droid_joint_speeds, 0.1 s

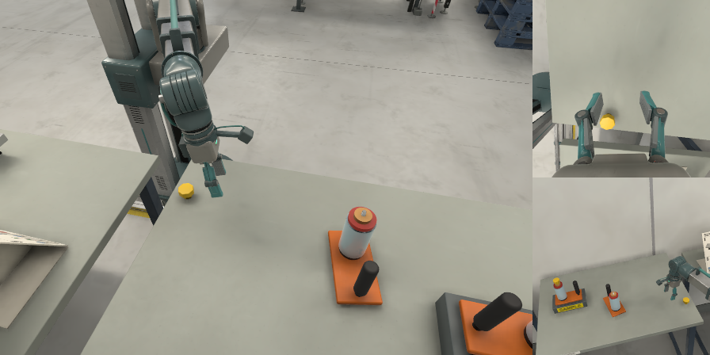R joints 63 97 95 103 8 -91 104, 381 -590 96, 17 -2 -98, 22 -97 6, 60. Torso joints 599. Camera 603 -1052 644, -16 66 -73, 97 22 0

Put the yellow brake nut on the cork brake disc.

[0.15, -0.05, -0.028, -0.029, -0.28, -0.16, -0.44, 0.38, 0.000]
